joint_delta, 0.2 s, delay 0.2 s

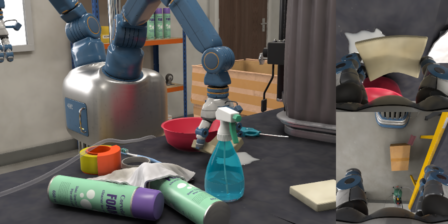R joints -24 34 6 96 -23 62 -47, 448 8 301, 0 0 -100, 0 100 0, 115, tips 0 -72 116, 15 70 117, -15 70 117. L joints 66 37 -28 91 26 38 76, 71 668 81, 1 0 -100, 100 0 1, 109, tips 0 65 116, 15 -66 118, -15 -66 118. Torso joints 180. Camera 909 1520 429, -60 -77 -22, -79 62 -2

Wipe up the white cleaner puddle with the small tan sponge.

R500499500501500500500500 L520542520489521470484485t500498500i500502500m500501500
